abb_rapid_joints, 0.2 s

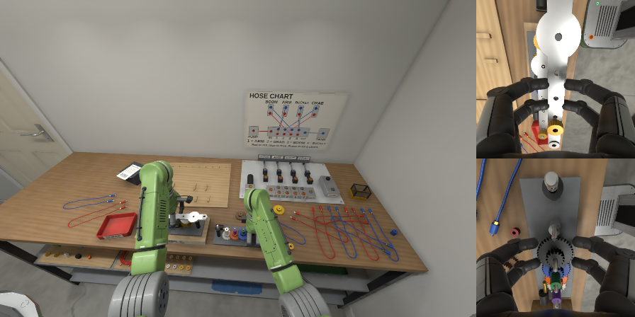R joints -20 -4 44 68 128 138 -30, 482 -51 41, 0 0 -100, -100 4 0, 47, tips 18 -31 130, 18 31 131, -18 32 131, -18 -32 131. L joints 10 -16 80 54 109 160 99, 483 271 158, 0 0 -100, -100 -1 0, 18, tips 18 18 129, 18 -16 130, -18 -16 130, -18 17 130. Torso joints 780. Base. Camera 119 4 778, 77 3 -63, 3 -100 0
T_ROB_R: MoveAbsJ [-20.0,-4.0,44.1,68.0,127.5,138.0,-30.4], vmax, fine, tool0;
T_ROB_R: g_MoveTo 46.6;
T_ROB_R: Set_thumb [17.8,-31.4,130.0];
T_ROB_R: Set_index [18.4,31.2,130.6];
T_ROB_R: Set_middle [-18.4,32.2,130.8];
T_ROB_R: Set_ring [-18.4,-32.0,131.1];
T_ROB_L: MoveAbsJ [10.2,-16.4,79.9,53.9,108.9,160.4,99.4], vmax, fine, tool0;
T_ROB_L: g_MoveTo 17.5;
T_ROB_L: Set_thumb [18.4,17.5,129.3];
T_ROB_L: Set_index [18.4,-16.0,130.1];
T_ROB_L: Set_middle [-18.4,-16.3,129.7];
T_ROB_L: Set_ring [-18.4,17.3,129.9];
Set_torso [780.0];
Set_base [0.0,0.0,0.0];

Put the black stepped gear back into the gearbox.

T_ROB_R: MoveAbsJ [-20.2,-4.0,44.5,67.8,127.1,138.6,-30.6], vmax, fine, tool0;
T_ROB_R: g_MoveTo 47.4;
T_ROB_R: Set_thumb [17.9,-31.0,130.0];
T_ROB_R: Set_index [18.4,31.9,130.3];
T_ROB_R: Set_middle [-18.4,31.7,130.4];
T_ROB_R: Set_ring [-18.4,-31.9,130.9];
T_ROB_L: MoveAbsJ [10.2,-16.4,80.0,53.8,108.8,160.5,99.4], vmax, fine, tool0;
T_ROB_L: g_MoveTo 2.8;
T_ROB_L: Set_thumb [18.4,5.3,122.0];
T_ROB_L: Set_index [11.4,5.0,117.1];
T_ROB_L: Set_middle [-24.4,4.7,116.7];
T_ROB_L: Set_ring [-25.4,-3.7,117.9];
Set_base [0.0,0.1,0.0];
